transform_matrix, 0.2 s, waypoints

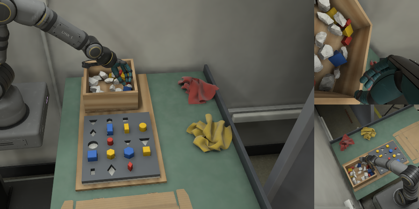R 487 110 139, 32 -32 -89, 60 80 -7, 15, tips 13 25 104, 17 53 105, 3 53 105. Base. Camera 421 -851 897, 15 72 -67, 99 -16 5
matrix: -0.732 0.600 0.323 0.487 0.513 0.797 -0.319 0.110 -0.448 -0.068 -0.891 0.139; gripper: 0.015; thumb: 0.013 0.025 0.104; index: 0.017 0.053 0.105; middle: 0.003 0.053 0.105
base: 0.000 0.000 0.000

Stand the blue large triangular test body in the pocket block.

matrix: -0.792 0.404 0.458 0.473 0.353 0.915 -0.197 0.184 -0.499 0.006 -0.867 0.101
